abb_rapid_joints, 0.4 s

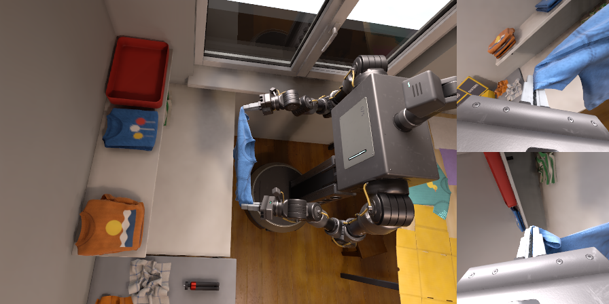R joints -12 10 -17 136 16 -55 90, 475 -213 372, 92 10 -39, -39 1 -92, 4. L joints -15 10 -14 138 17 -55 -53, 466 238 371, 92 -5 -39, -34 -62 -70, 3. Torso joints 944. Base. Camera 677 399 1434, -12 -34 -93, -99 -6 14
T_ROB_R: MoveAbsJ [-12.4,9.7,-16.7,136.3,15.7,-54.8,90.1], vmax, fine, tool0;
T_ROB_R: g_MoveTo 4.3;
T_ROB_L: MoveAbsJ [-14.5,10.0,-14.2,137.7,16.8,-54.6,-53.3], vmax, fine, tool0;
T_ROB_L: g_MoveTo 2.7;
Set_torso [944.5];
Set_base [0.0,0.0,0.0];

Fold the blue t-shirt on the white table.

T_ROB_R: MoveAbsJ [-9.7,10.6,-17.4,128.9,14.7,-51.6,100.5], vmax, fine, tool0;
T_ROB_R: g_MoveTo 6.1;
T_ROB_L: MoveAbsJ [-11.7,11.9,-14.9,130.2,14.8,-51.5,-49.8], vmax, fine, tool0;
T_ROB_L: g_MoveTo 0.7;
